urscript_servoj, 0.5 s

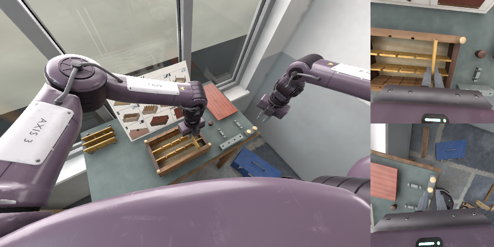R joints 105 74 -124 95 -71 3 -19, 434 -441 150, 0 1 -100, -77 -64 0, 17. L joints 91 -7 -117 80 -64 6 18, 421 -87 104, 0 0 -100, 34 -94 0, 5. Torso joints 833. Base. Camera 124 -14 710, 52 -8 -85, -15 -99 0
servoj([1.8376, 1.2900, -2.1573, 1.6634, -1.2347, 0.0451, -0.3385]) # right
rq_move(215) # right
servoj([1.5942, -0.1231, -2.0337, 1.3881, -1.1124, 0.1051, 0.3063]) # left
rq_move(242) # left
set_torso([0.833])
set_base([0.000, 0.000, 0.0000])

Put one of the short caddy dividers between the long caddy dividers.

servoj([1.8345, 1.2885, -2.1585, 1.6621, -1.2306, 0.0446, -0.3382]) # right
servoj([1.5418, -0.1528, -2.0933, 1.3310, -1.0555, 0.0890, 0.2911]) # left
rq_move(254) # left
set_torso([0.835])
